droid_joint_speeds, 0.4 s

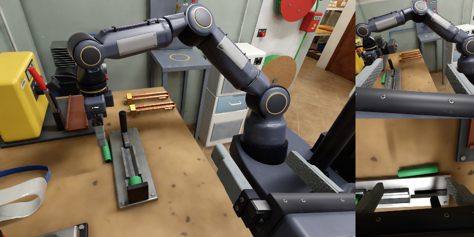R joints 13 46 29 60 -39 83 -165, 598 -248 103, 1 2 -100, 1 -100 -2, 110. L joints 25 13 17 100 56 92 52, 392 120 301, -12 -99 -11, -96 14 -23, 110. Torso joints 505. Camera 567 251 492, -31 -75 -59, -94 33 7

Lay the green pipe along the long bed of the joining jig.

[0.02, 0.00, 0.00, 0.04, -0.05, -0.07, -0.09, 0.00, 0.00, 0.00, 0.00, 0.00, 0.00, 0.00, 0.00, 0.00, 0.000]
